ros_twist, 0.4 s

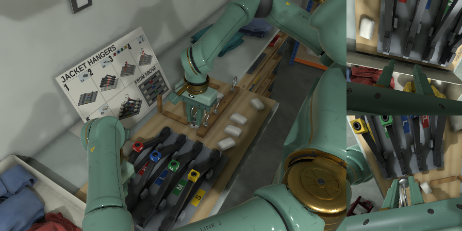R 423 19 193, 0 -1 -100, 100 -1 0, 19. L 488 311 141, 0 0 -100, -100 0 0, 39. Base. Camera 132 580 807, 40 -60 -69, -84 -54 -1

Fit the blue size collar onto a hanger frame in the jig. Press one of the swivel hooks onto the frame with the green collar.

right_twist: {linear: {x: -0.014, y: 0.224, z: -0.010}, angular: {x: 0.00, y: 0.00, z: 0.00}}
right_gripper: {position: 0.000}
left_twist: {linear: {x: 0.000, y: 0.000, z: -0.001}, angular: {x: 0.00, y: 0.00, z: 0.00}}
left_gripper: {position: 0.039}
cmd_vel: {linear: {x: 0.000, y: 0.000}, angular: {z: 0.000}}
